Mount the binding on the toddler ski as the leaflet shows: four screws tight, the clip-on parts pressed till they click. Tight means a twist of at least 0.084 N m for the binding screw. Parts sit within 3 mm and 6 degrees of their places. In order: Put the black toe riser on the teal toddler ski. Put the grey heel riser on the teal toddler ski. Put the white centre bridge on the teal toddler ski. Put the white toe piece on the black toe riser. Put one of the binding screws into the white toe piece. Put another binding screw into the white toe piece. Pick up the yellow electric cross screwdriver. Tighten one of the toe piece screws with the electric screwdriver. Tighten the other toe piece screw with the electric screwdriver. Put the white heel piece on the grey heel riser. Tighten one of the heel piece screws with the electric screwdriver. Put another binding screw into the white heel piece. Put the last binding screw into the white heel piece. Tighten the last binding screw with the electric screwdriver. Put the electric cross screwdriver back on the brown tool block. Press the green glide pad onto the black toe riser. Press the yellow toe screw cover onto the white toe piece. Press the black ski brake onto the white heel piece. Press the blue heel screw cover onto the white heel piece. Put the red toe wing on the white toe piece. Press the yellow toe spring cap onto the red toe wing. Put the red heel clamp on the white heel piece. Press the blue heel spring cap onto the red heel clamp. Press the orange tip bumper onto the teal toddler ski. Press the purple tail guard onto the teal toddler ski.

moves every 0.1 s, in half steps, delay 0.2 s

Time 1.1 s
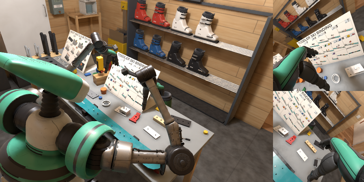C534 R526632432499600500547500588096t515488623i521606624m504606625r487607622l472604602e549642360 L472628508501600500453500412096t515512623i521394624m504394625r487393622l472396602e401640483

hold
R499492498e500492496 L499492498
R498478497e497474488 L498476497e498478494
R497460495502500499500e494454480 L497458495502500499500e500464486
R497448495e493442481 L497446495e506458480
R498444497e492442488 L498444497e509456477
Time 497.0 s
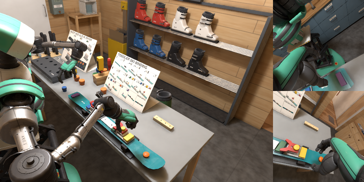C534 R499660413500600500586500550041t515519624i524574626m506575625r490541566l479539559e447609320 L402653512497600503570500571080t515500625i524406626m507406626r490460566l478461560e346614549

hold
hold
hold
hold
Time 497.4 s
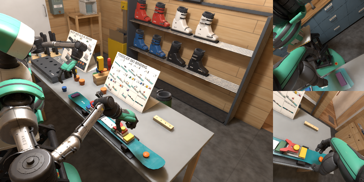C534 R499660413500600500586500550041t515519624i524574626m506575625r490541566l479539559e447609320 L402653512497600503570500571080t515500625i524406626m507406626r490460566l478461560e346614549

hold
hold
hold
hold
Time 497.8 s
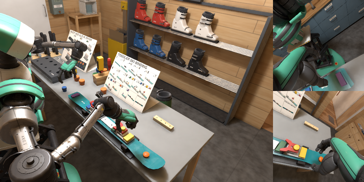C534 R499660413500600500586500550041t515519624i524574626m506575625r490541566l479539559e447609320 L402653512497600503570500571080t515500625i524406626m507406626r490460566l478461560e346614549

done
